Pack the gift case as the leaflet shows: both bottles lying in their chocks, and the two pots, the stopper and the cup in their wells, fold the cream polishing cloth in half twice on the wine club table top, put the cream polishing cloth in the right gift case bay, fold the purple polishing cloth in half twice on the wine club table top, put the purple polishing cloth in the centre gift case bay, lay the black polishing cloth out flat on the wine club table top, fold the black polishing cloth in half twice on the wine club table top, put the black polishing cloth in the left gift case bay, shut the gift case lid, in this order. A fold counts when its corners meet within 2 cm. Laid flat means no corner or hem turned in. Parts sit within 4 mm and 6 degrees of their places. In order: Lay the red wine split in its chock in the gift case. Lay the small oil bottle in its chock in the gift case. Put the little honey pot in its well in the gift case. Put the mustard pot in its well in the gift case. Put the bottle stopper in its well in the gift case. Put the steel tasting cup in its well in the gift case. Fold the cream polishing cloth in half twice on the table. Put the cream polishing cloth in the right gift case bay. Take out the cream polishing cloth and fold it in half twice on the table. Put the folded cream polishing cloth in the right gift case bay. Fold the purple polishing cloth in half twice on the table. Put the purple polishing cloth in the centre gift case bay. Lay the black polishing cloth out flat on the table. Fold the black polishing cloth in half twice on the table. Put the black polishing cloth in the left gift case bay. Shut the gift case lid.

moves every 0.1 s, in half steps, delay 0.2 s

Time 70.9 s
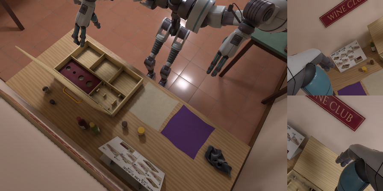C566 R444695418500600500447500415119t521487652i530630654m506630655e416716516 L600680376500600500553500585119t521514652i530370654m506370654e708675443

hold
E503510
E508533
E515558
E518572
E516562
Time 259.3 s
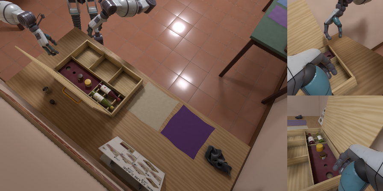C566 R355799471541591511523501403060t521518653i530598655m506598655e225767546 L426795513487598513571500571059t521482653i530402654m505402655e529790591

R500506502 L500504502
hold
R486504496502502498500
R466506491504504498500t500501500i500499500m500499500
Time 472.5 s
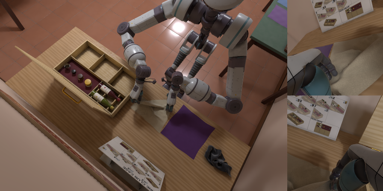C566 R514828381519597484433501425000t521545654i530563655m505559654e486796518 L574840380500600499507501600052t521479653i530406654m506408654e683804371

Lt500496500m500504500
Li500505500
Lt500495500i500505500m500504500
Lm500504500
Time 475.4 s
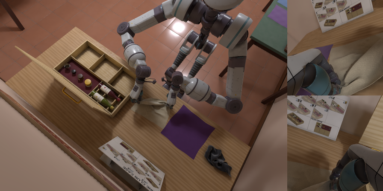C566 R514828381519597484433501425000t521545654i530563655m505559654e486796518 L574840380500600499507501600000t521455654i529437655m506442653e683804371

L501468492497508500500
L500464493498508501500
L498466491498508501500
L498470487498510501500
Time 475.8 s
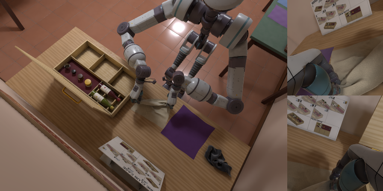C566 R514828381519597484433501425000t521545654i530563655m505559654e486796518 L574835379500600497511503599000t521454654i529437655m506443653e684802369

L499472481500512503500e519472481
L498474477499514506500
L495476474500516507500
L497478472500518507500
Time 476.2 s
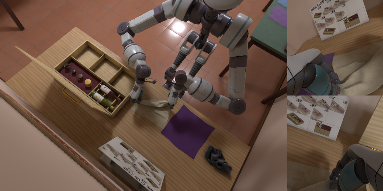C566 R514828381519597484433501425000t521545654i530563655m505559654e486796518 L573829376498600496518504598000t521454654i529437655m506443653e686797366

L497478472500518507500
L496478471500516507500
L493480470503516508500
L494486468504514505500
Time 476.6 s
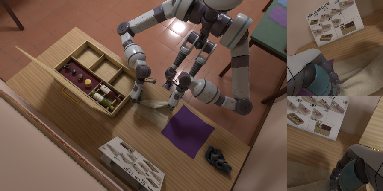C566 R514828381519597484433501425000t521545654i530563655m505559654e486796518 L572824371494600496530505595000t521454654i529437655m506443653e692792364

L492492466504514505500
L491496464504514505500e526476495
L491500464504514505500e524476495
L491502464505512504500
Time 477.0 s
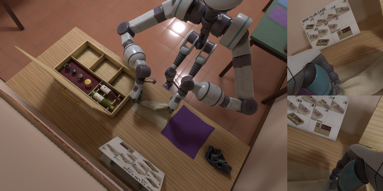C566 R514828381519597484433501425000t521545654i530563655m505559654e486796518 L571821365490600499539505592000t521454654i529437655m506443653e698787362

L490504465505512504500
L487502465504512505500
L486506468502512503500
L488510469503510500500
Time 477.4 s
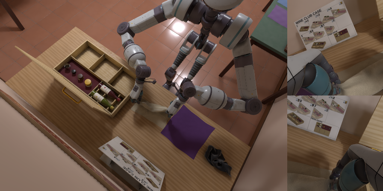C566 R514828381519597484433501425000t521545654i530563655m505559654e486796518 L569821357488599503548503588000t520454654i529437655m506443653e702783361

L489514471503508500500
L490518473501508502500
L488520474500508500500
L489522471500508500500
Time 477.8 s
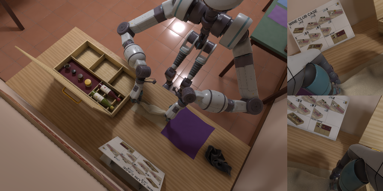C566 R514828381518597484433501425000t521545654i530563655m505559654e486796518 L566823351488599506554501584000t520454654i529437655m506443653e702782361

L490522473500506500500e495496496
L492518479502504499500
L495508486500504500500
L498504494
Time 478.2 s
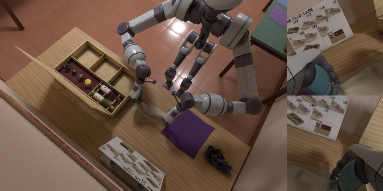C566 R514828381518597484433501425000t521545654i530563655m505559654e486796518 L564827346489599507558501581000t520454654i529437655m506443653e701782361

hold
L500500500
hold
hold
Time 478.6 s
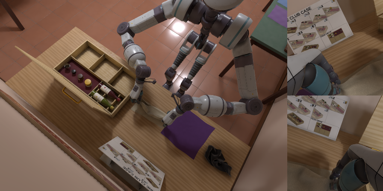C566 R514828381519597484433501425000t521545654i530563655m505559654e486796518 L563829344489599508560500580000t520454654i529437655m506443653e701782360

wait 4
R500498500 L500498500
R501488502500500503500 L501488502
R503476500501498504500 L501476502500500503500
R506464501500496507500 L504464502498500504500
R506458501502496509500 L505458504497500502500
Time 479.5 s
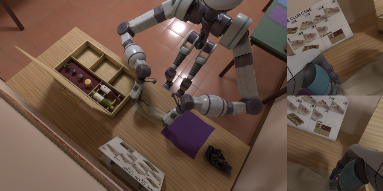C566 R515827381517597484433500425000t521545654i530563655m505559654e486796518 L563827344489599507560501580000t520454654i529437655m506443653e701782360

R505454504502496509500 L505452504497500502500
R504452505502494509500 L502452503497498502500
R502454506500494507500e487476492 L502454503497498502500
R504454505500494507500e486474491 L502456503497500502500
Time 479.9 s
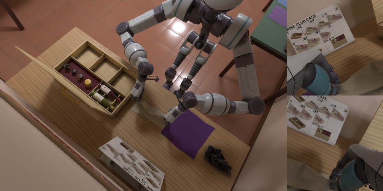C566 R515818381512598485436497423000t521545654i530563655m505559654e484793515 L564818344486599505560504580000t520454654i529437655m506443653e703779359

R502454503500496507500 L504452505498500504500
R505456504500498507500 L505454506497500502500e507478492
R505456504496500505500 L506454508497500502500
R505456504495500504500 L505454506495500504500
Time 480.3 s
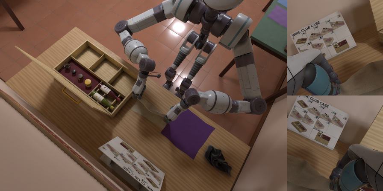C566 R516809382507599486439493421000t521545654i530563655m505559654e482788514 L564809345484599503559507580000t520454654i529437655m506443653e703776358

R503456508495500504500 L505454506495498504500
R506452508495500504500 L505454506495498504500
R506452508495502504500 L505456506495500504500
R508454507495502504500 L504456509495500504500
